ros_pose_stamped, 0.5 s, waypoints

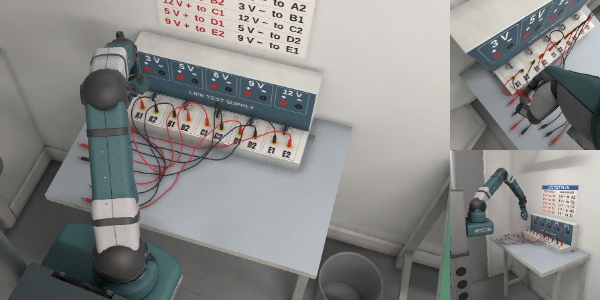R 598 292 197, -2 65 -76, 29 -73 -62, 0, tips 19 37 105, 19 56 107, 6 45 63. Base. Camera -316 -374 1517, 52 20 -83, 36 -93 0
pose: {position: {x: 0.5980, y: 0.2920, z: 0.1970}, orientation: {x: -0.929, y: -0.141, z: -0.042, w: 0.341}}
gripper: {position: 0.0000}
thumb: {thumb_x: 0.0187, thumb_y: 0.0369, thumb_z: 0.1055}
index: {index_x: 0.0186, index_y: 0.0560, index_z: 0.1074}
middle: {middle_x: 0.0064, middle_y: 0.0451, middle_z: 0.0626}
base: {forward: 0.0000, left: 0.0000, turn_left: 0.000}

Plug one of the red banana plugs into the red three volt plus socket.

pose: {position: {x: 0.6604, y: 0.2843, z: 0.1624}, orientation: {x: -0.942, y: -0.016, z: -0.042, w: 0.334}}
thumb: {thumb_x: 0.0206, thumb_y: 0.0504, thumb_z: 0.0982}
index: {index_x: 0.0218, index_y: 0.0429, index_z: 0.0992}
middle: {middle_x: 0.0064, middle_y: 0.0444, middle_z: 0.0624}
